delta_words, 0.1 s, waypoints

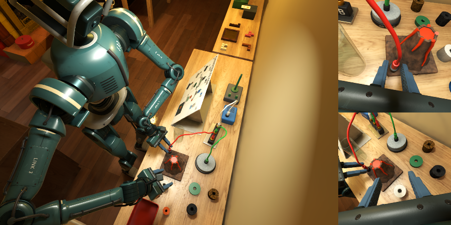R -28 820 181, 56 73 38, 57 0 -82, 59. L -18 942 364, 59 70 -41, -58 1 -82, 28. Base. Camera 996, -1 85 53, 100 1 0

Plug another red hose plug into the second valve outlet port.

R right 0 cw 1 L left 3 up 3 away 2 tipaway 0 B500501500
